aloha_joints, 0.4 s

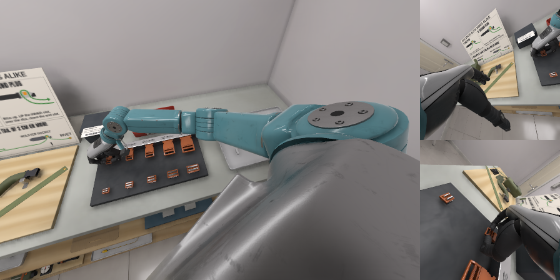R joints 61 15 -60 67 60 -52 -19, 594 -24 21, 9 2 -100, 54 84 6, 6, tips 18 32 106, 19 61 107, 7 45 63. L joints 52 36 -24 129 41 -115 44, 462 227 227, 0 0 -100, -100 0 0, 96, tips 15 12 123, 21 -106 124, 4 -106 125. Torso joints 329. Base. Head -49 52. Camera 110 -57 528, 41 -47 -78, -75 -66 0
[0.908, 0.634, -0.423, 2.252, 0.718, -2.007, 0.769, 1.00, 0.015, 0.012, 0.123, 0.021, -0.106, 0.124, 0.004, -0.106, 0.125, 1.059, 0.254, -1.039, 1.162, 1.042, -0.913, -0.340, 0.06, 0.018, 0.032, 0.106, 0.019, 0.061, 0.107, 0.007, 0.045, 0.063, 0.329, 0.000, 0.000, 0.000, -0.850, 0.899]

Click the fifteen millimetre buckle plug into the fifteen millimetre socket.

[0.909, 0.633, -0.426, 2.249, 0.717, -2.007, 0.768, 1.00, 0.015, 0.012, 0.123, 0.021, -0.106, 0.124, 0.004, -0.106, 0.125, 1.065, 0.254, -1.032, 1.142, 1.058, -0.912, -0.364, 0.00, 0.018, 0.039, 0.103, 0.020, 0.053, 0.104, 0.007, 0.045, 0.063, 0.329, 0.000, 0.000, 0.000, -0.850, 0.899]
